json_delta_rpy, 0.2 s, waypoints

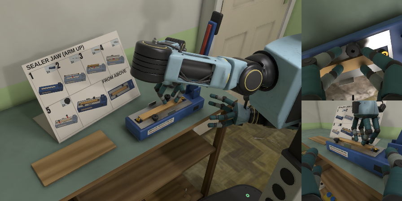R 206 196 92, 56 83 -2, 83 -56 1, 112, tips 19 -66 131, 19 66 131, -19 66 131, -19 -66 131. L 341 312 86, 0 0 -100, -10 -99 0, 33, tips 19 24 131, 19 -24 131, -19 -23 131, -19 24 131. Base. Camera -430 750 757, 71 -33 -62, -39 -92 4

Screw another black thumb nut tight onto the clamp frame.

{"right": {"rotation": {"roll": 0.0, "pitch": -0.1, "yaw": 0.0}, "thumb": {"thumb_x": 0.0, "thumb_y": 0.1, "thumb_z": 0.0}, "index": {"index_x": 0.0, "index_y": -0.1, "index_z": 0.0}, "middle": {"middle_x": 0.0, "middle_y": -0.1, "middle_z": 0.0}, "ring": {"ring_x": 0.0, "ring_y": 0.1, "ring_z": 0.1}}, "left": {"position": {"x": 0.9, "y": -9.1, "z": 0.4}, "rotation": {"roll": 0.0, "pitch": 0.1, "yaw": 26.5}, "thumb": {"thumb_x": 0.0, "thumb_y": 0.6, "thumb_z": 0.5}, "index": {"index_x": 0.0, "index_y": -0.5, "index_z": 0.3}, "middle": {"middle_x": 0.0, "middle_y": -0.3, "middle_z": 0.1}, "ring": {"ring_x": 0.0, "ring_y": -0.7, "ring_z": -0.8}}, "base": {"forward": -0.1, "left": 0.0, "turn_left": 0.0}}
